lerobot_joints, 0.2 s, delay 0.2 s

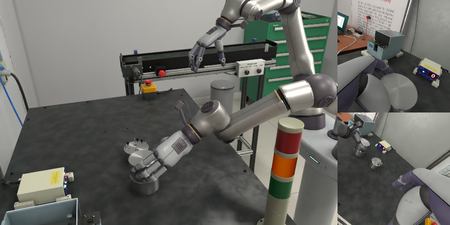R joints -30 13 94 -37 51 34, 515 -148 258, 0 0 -100, 99 13 0, 106, tips 16 -12 136, 28 115 137, 5 116 138, -18 116 134. L joints -4 53 73 -107 22 160, 831 190 90, 61 -44 -66, -59 -81 1, 81, tips 17 -4 137, 27 -102 138, 6 -102 138, -16 -98 134. Camera 909 943 633, -18 -88 -45, -98 22 -3
{"right_j1.pos": -29.7, "right_j2.pos": 12.9, "right_j3.pos": 94.3, "right_j4.pos": -37.2, "right_j5.pos": 50.9, "right_j6.pos": 33.9, "right_grip.pos": 100, "right_thumb_x.pos": 16.4, "right_thumb_y.pos": -12.1, "right_thumb_z.pos": 135.8, "right_index_x.pos": 28.4, "right_index_y.pos": 114.7, "right_index_z.pos": 137.3, "right_middle_x.pos": 5.5, "right_middle_y.pos": 115.7, "right_middle_z.pos": 137.9, "right_ring_x.pos": -17.6, "right_ring_y.pos": 115.8, "right_ring_z.pos": 133.9, "left_j1.pos": -3.6, "left_j2.pos": 52.9, "left_j3.pos": 72.9, "left_j4.pos": -106.8, "left_j5.pos": 22.0, "left_j6.pos": 159.5, "left_grip.pos": 77, "left_thumb_x.pos": 16.9, "left_thumb_y.pos": -4.3, "left_thumb_z.pos": 137.0, "left_index_x.pos": 27.2, "left_index_y.pos": -102.3, "left_index_z.pos": 138.0, "left_middle_x.pos": 5.5, "left_middle_y.pos": -102.1, "left_middle_z.pos": 137.7, "left_ring_x.pos": -16.1, "left_ring_y.pos": -98.4, "left_ring_z.pos": 133.7}

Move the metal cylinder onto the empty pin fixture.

{"right_j1.pos": -29.8, "right_j2.pos": 12.9, "right_j3.pos": 94.4, "right_j4.pos": -37.2, "right_j5.pos": 50.9, "right_j6.pos": 34.0, "right_grip.pos": 100, "right_thumb_x.pos": 16.4, "right_thumb_y.pos": -12.0, "right_thumb_z.pos": 135.8, "right_index_x.pos": 28.4, "right_index_y.pos": 114.7, "right_index_z.pos": 137.3, "right_middle_x.pos": 5.5, "right_middle_y.pos": 115.7, "right_middle_z.pos": 137.9, "right_ring_x.pos": -17.6, "right_ring_y.pos": 115.8, "right_ring_z.pos": 133.9, "left_j1.pos": -5.0, "left_j2.pos": 51.6, "left_j3.pos": 71.5, "left_j4.pos": -99.6, "left_j5.pos": 22.8, "left_j6.pos": 152.6, "left_grip.pos": 63, "left_thumb_x.pos": 18.7, "left_thumb_y.pos": -38.6, "left_thumb_z.pos": 133.0, "left_index_x.pos": 26.2, "left_index_y.pos": -83.3, "left_index_z.pos": 138.9, "left_middle_x.pos": 5.5, "left_middle_y.pos": -90.1, "left_middle_z.pos": 136.8, "left_ring_x.pos": -16.1, "left_ring_y.pos": -93.5, "left_ring_z.pos": 133.8}
